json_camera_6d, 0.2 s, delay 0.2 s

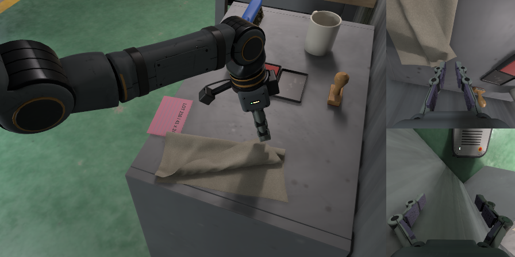R 62 406 290, 3 66 75, -39 -69 61, 106. L 146 -1 727, 31 62 72, -4 -75 66, 22. Camera 602, -3 -66 -75
{"right": {"position": [0.062, 0.406, 0.290], "rotation": [-0.920, 0.310, -0.240, -0.392, -0.686, 0.614], "gripper": 0.106}, "left": {"position": [0.146, -0.001, 0.727], "rotation": [-0.950, 0.235, 0.206, -0.041, -0.748, 0.663], "gripper": 0.022}}

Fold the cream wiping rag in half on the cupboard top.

{"right": {"position": [0.062, 0.406, 0.290], "rotation": [-0.920, 0.311, -0.239, -0.391, -0.686, 0.613], "gripper": 0.106}, "left": {"position": [0.144, 0.016, 0.750], "rotation": [-0.954, 0.276, 0.120, -0.134, -0.747, 0.651], "gripper": 0.022}}
